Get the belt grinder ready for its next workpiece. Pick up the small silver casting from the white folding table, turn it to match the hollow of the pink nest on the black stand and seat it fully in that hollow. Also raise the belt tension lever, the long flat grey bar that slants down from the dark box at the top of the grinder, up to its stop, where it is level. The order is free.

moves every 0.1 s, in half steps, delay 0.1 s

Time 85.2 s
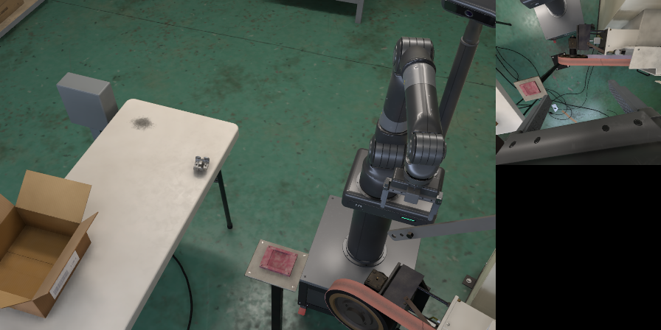C548 R593774450500600499593499464110e607726549

hold
R488506511
R469516530
R450524549503498499500
R438530560
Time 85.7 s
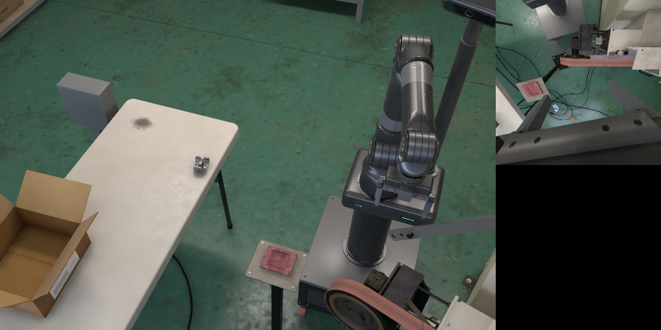C548 R589777454501600500594499465110e607726551

R431534565503498499500
R428536570503498499500
R426538572503498499500
R426538572503498499500
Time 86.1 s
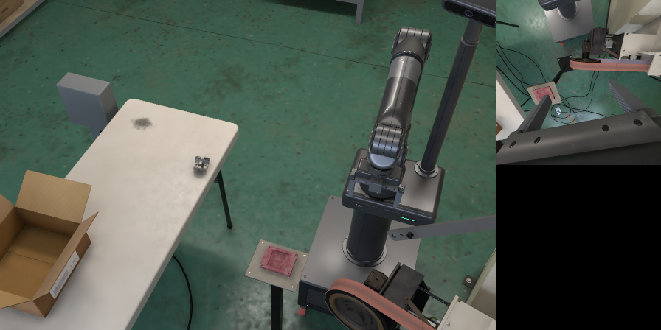C548 R573785468501600502594499466110e608726560

R426538572503496499500
R426536572
R425536571502498501500
R428538570504498500493
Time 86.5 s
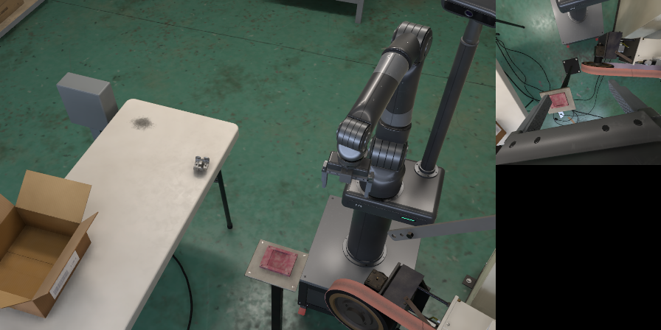C548 R557793483502600503595499468110e610727566

R426538572
R426536572503498499487
R426536572503496499500
R428538570503498499480
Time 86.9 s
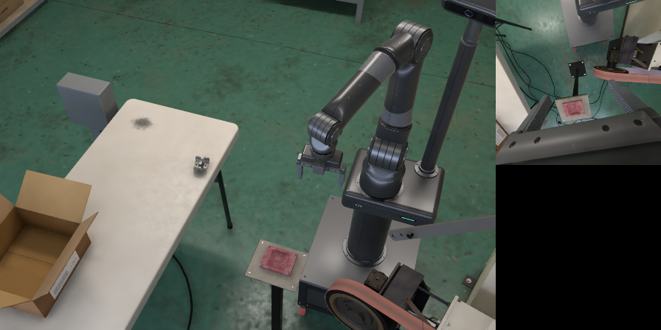C548 R543800497502600504595499470110e609727567

R426540569502498501500
R428540570503498502473
R428540570504498500500
R428540570503498499482
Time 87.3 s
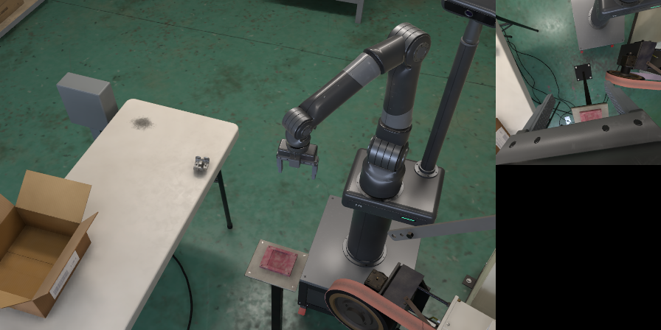C548 R525810514502600507596500472091e606726563

R426540569503498499500
R427540567502498501493
R429542569503498502500
R428544570504498500500
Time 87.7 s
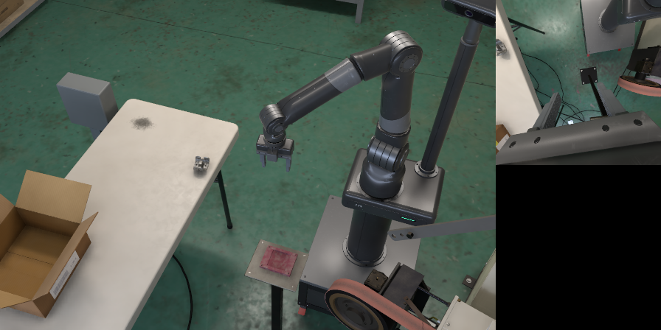C548 R508819529503600508596499473070e599727553

R427544567503496499500
R429544569
R429546569502498501500
R428548566503498502500
